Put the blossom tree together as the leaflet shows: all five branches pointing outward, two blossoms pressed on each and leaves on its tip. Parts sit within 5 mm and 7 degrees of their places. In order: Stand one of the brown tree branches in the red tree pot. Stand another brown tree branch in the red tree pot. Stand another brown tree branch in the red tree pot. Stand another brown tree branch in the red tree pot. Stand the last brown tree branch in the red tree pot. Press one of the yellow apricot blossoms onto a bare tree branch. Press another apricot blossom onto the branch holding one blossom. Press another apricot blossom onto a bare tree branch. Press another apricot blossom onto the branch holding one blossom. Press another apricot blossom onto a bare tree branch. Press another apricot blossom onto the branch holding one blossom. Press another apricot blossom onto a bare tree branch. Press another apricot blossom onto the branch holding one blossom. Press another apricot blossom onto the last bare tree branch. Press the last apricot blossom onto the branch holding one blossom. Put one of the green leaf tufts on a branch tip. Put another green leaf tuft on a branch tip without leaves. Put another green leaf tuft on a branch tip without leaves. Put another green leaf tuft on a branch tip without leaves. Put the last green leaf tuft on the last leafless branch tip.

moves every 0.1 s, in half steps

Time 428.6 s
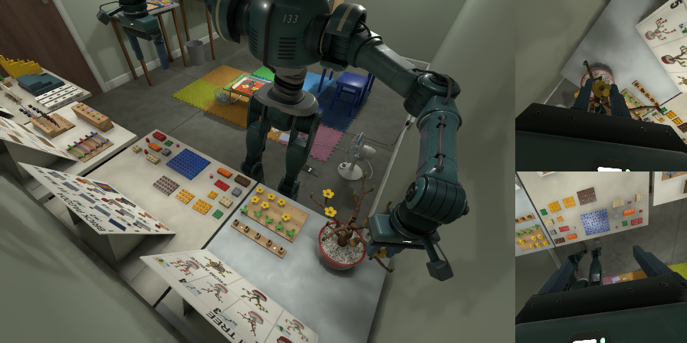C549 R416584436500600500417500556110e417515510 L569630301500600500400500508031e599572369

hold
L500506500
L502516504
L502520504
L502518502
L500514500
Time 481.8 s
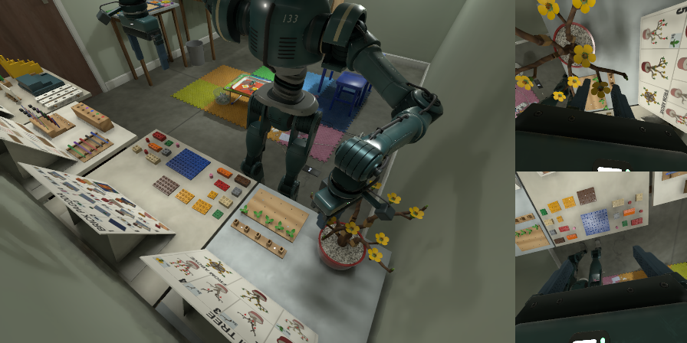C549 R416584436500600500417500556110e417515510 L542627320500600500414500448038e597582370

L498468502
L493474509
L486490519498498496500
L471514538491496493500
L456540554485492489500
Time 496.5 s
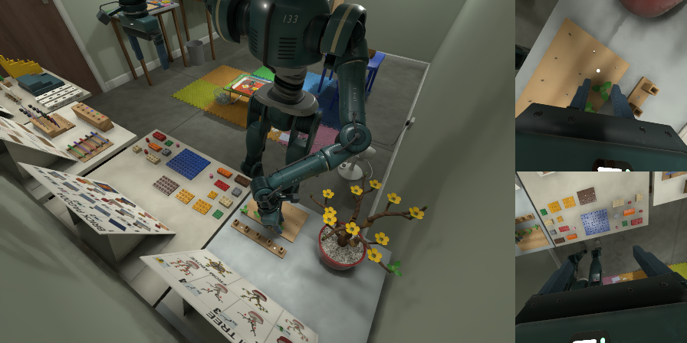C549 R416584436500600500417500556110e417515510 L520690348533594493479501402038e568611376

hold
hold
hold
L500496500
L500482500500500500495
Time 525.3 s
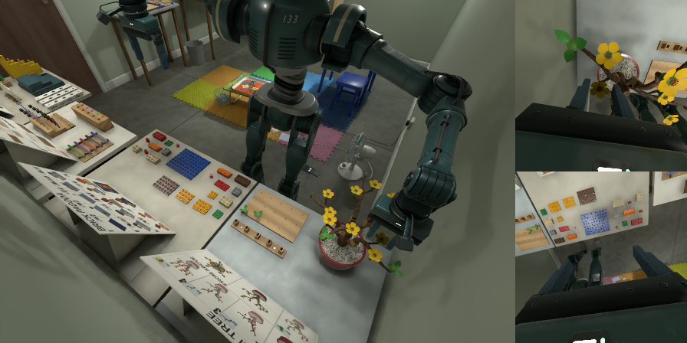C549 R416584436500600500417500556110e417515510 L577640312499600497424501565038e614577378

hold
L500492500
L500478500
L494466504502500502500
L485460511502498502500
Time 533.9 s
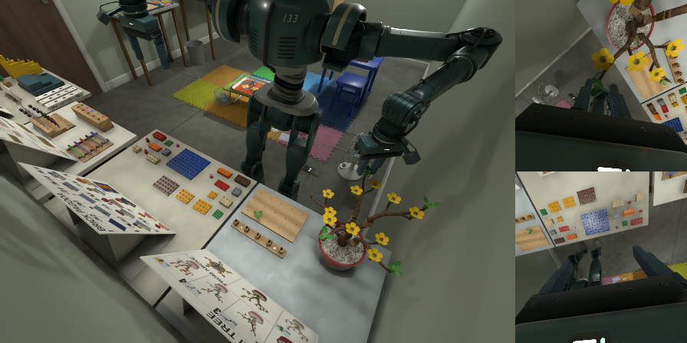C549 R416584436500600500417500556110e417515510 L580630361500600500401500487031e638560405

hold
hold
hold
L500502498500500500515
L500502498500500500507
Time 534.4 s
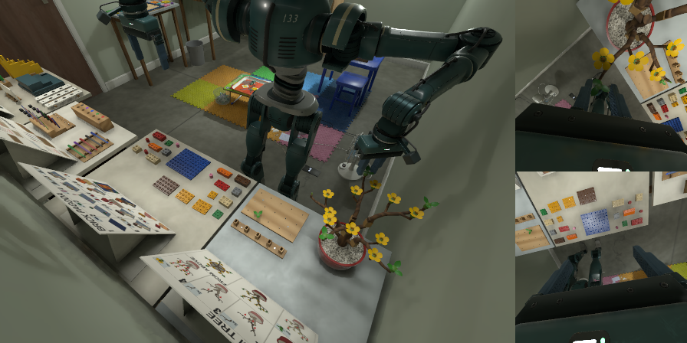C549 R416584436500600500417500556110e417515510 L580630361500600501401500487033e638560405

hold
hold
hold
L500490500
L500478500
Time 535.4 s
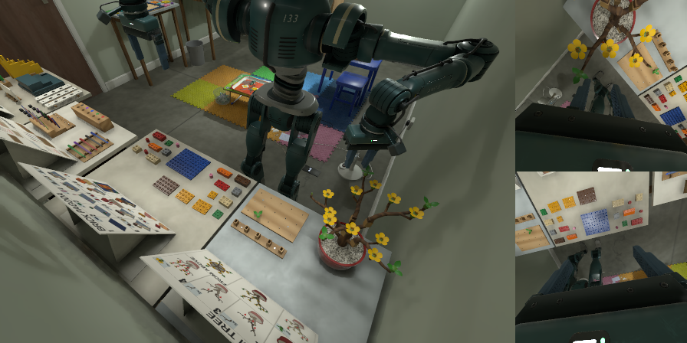C549 R416584436500600500417500556110e417515510 L567622361500600500400500501038e634564398

L385526495500548500500
L385546495500558500500
L389558497500564500500
L396566499500568500500e417554439
L402572498500570502500e416548451
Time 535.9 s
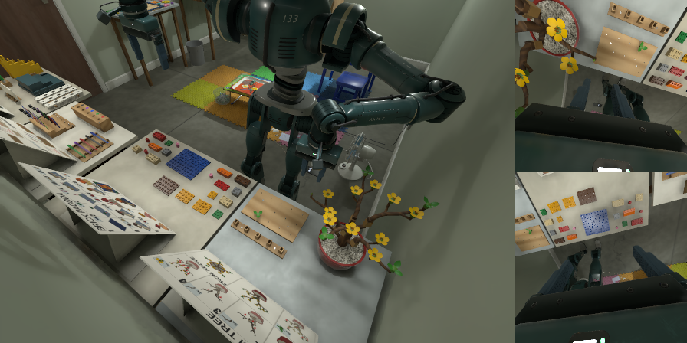C549 R416584436500600500417500556110e417515510 L538636360501600501416500554038e612580377

L403576496498572502500e412548459
L405582496498572502500
L409586493498570502500
L415590493500568500500
L421594494500562500500
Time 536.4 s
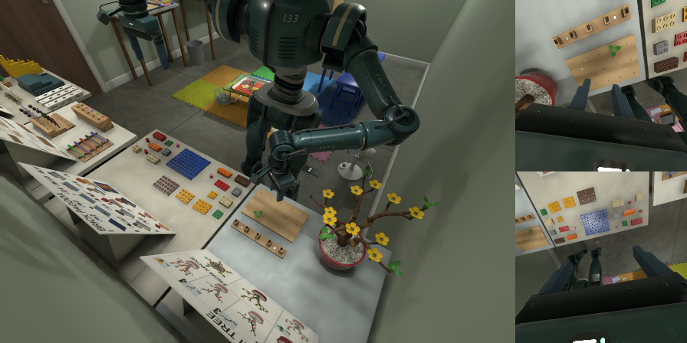C549 R416584436500600500417500556110e417515510 L513658359501600501465500594038e589593370

L427600496498556502500
L441600495498546502500
L457594495498532500500
L476576496500520500500
L492550497500510502500
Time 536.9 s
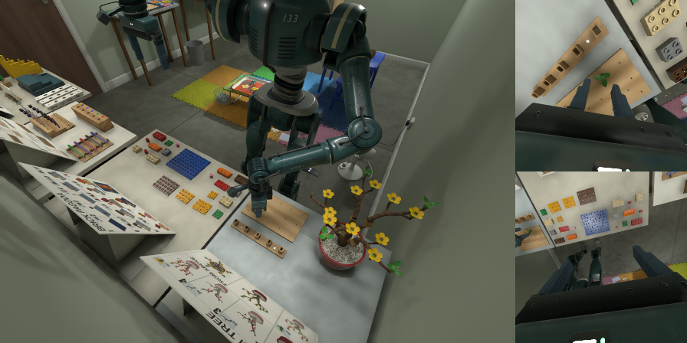C549 R416584436500600500417500556110e417515510 L501681359501600501497499600038e571604372

L502526498
L502510500e500496498
hold
hold
hold
L500510500
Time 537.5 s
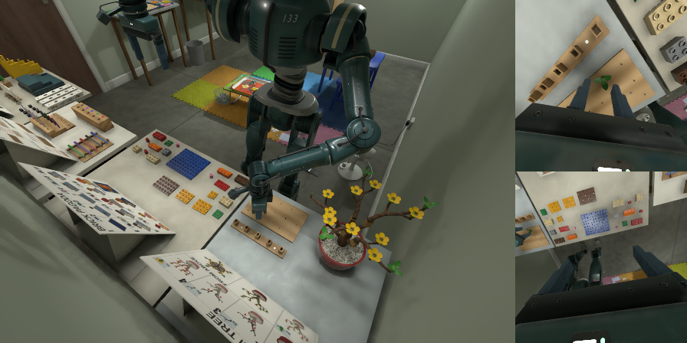C549 R416584436500600500417500556110e417515510 L501684358500600500497500600038e571604372

L498524500
L498532502
L500528500
L500520500
L500508500498500500500
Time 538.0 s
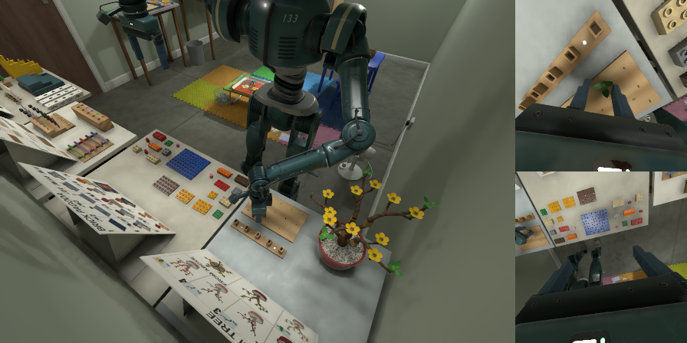C549 R416584436500600500417500556110e417515510 L501690358500600500497500600038e569607374

hold
L500500500
L500500500500500500489
hold
hold
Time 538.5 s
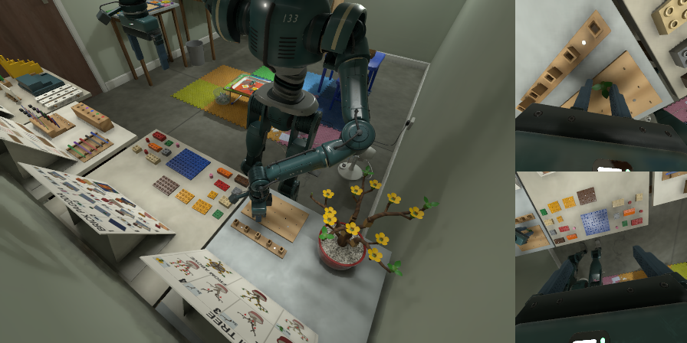C549 R416584436500600500417500556110e417515510 L501690359500600500497500600031e569607374

hold
hold
L500488500500500500496
L500470500
L502440500
L508412499502502500500
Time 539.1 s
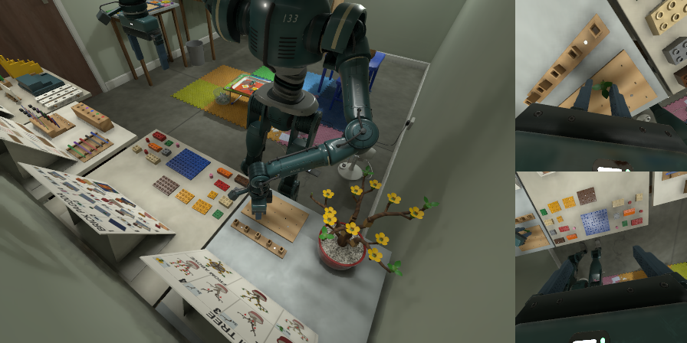C549 R416584436500600500417500556110e417515510 L501684359500600499498501600031e571605372

L518392497502506500500
L530386494500508498500
L540384493500512498500e549444484
L545384490502514500500e551442488
L553386488502514500500e556442493
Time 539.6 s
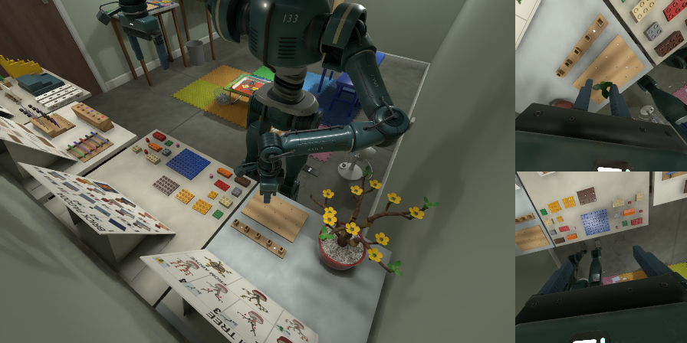C549 R416584436500600500417500556110e417515510 L509654357500600499506501600031e583591368

L563390485502514498500
L581408481502514498500
L599430478502512500500
L603458478500510500500
L593482478
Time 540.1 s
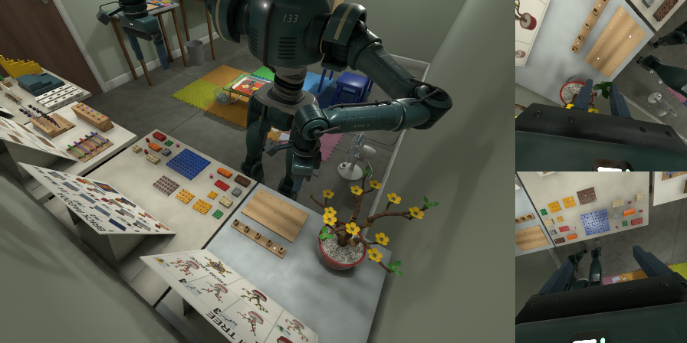C549 R416584436500600500417500556110e417515510 L531632351500600499517501598031e603579372

L565502485
L535512491
L514512497500502498500
hold
L500502500500500500500
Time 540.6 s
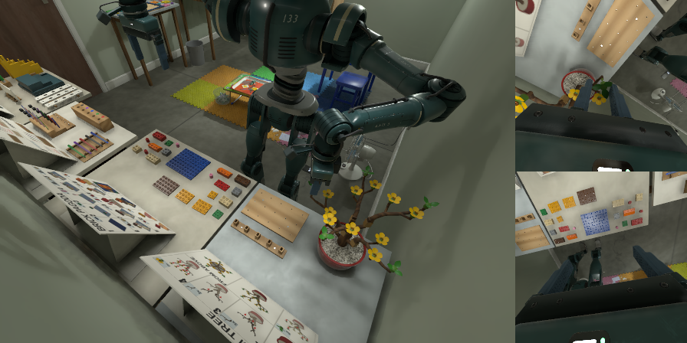C549 R416584436500600500417500556110e417515510 L540634349500600499519500598031e610578375

hold
hold
L500506498
L504516496
L504520498
L502518500
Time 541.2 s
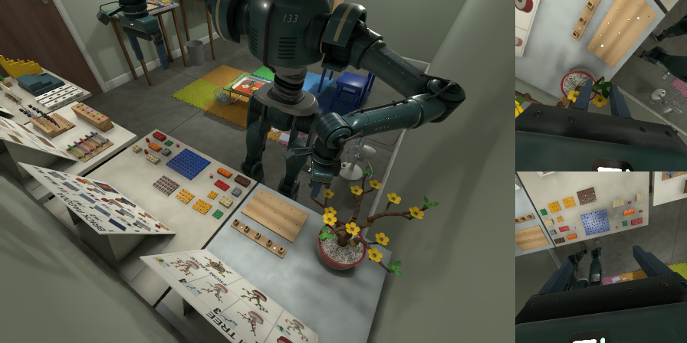C549 R416584436500600500417500556110e417515510 L541636348500600500519500598031e610578376

L500516500
L500514500
L500514500
L500514500
L500510502
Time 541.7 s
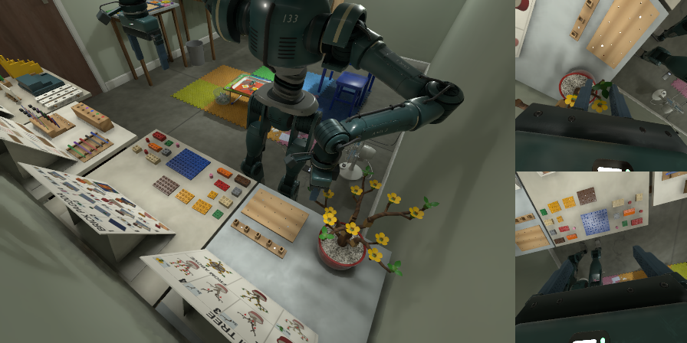C549 R416584436500600500417500556110e417515510 L541640348500600500519500598031e610580376

hold
hold
L500500500
hold
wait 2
L500500500500500500515
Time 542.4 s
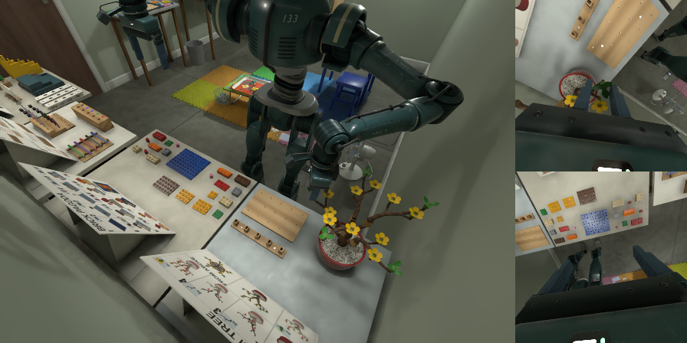C549 R416584436500600500417500556110e417515510 L541640348500600499519501598032e610580376

L500500500500500500507
hold
hold
hold
L500486500
L500468502
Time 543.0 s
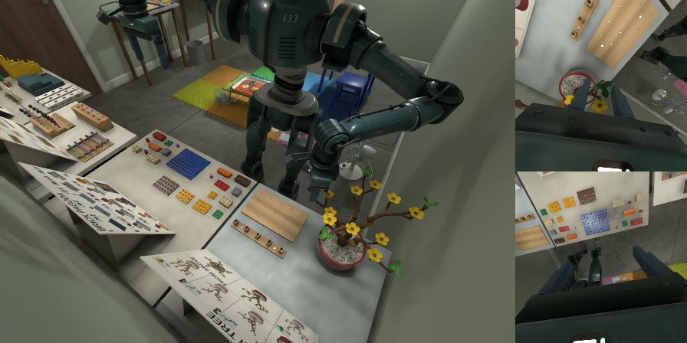C549 R416584436500600500417500556110e417515510 L541639348500600499519500598038e610579376

L491440507
L479418514
L460410527
L443418543
L430436554
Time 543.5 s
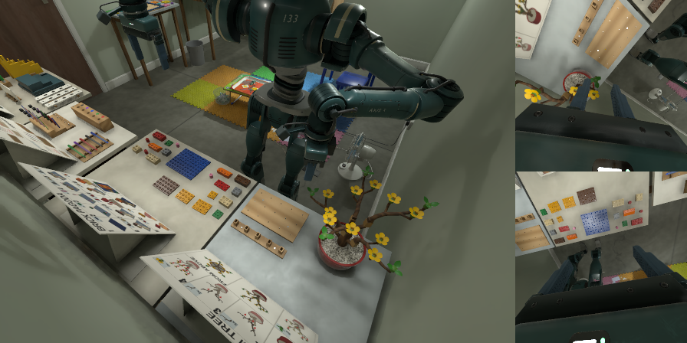C549 R416584436500600500417500556110e417515510 L533619354500600499519501598038e605576372

L423458559
L430490552e436500473
L445516541
L468532525
L487534511
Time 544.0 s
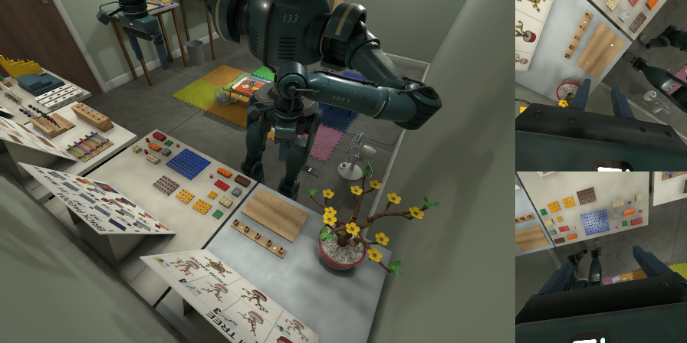C549 R416584436500600500417500556110e417515510 L518618366501600499519501598038e590577367

L496522502
hold
hold
hold
hold
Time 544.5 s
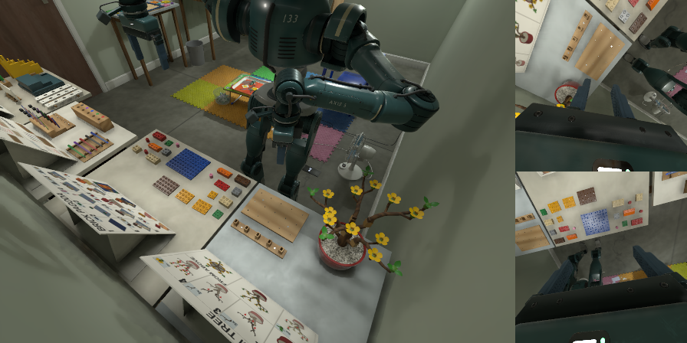C549 R416584436500600500417500556110e417515510 L517620367500600499519501598038e590579367

hold
hold
hold
hold
hold
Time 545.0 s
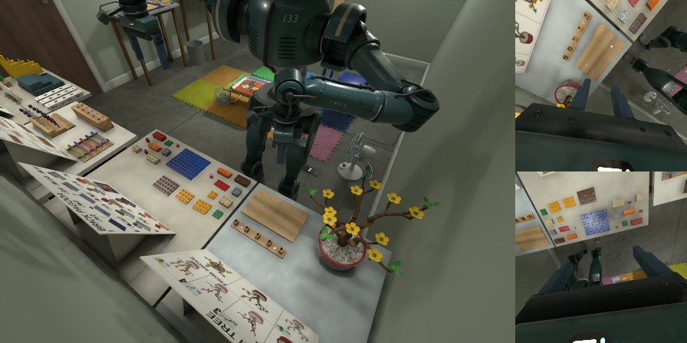C549 R416584436500600500417500556110e417515510 L517620367500600499519500598038e590579367

done
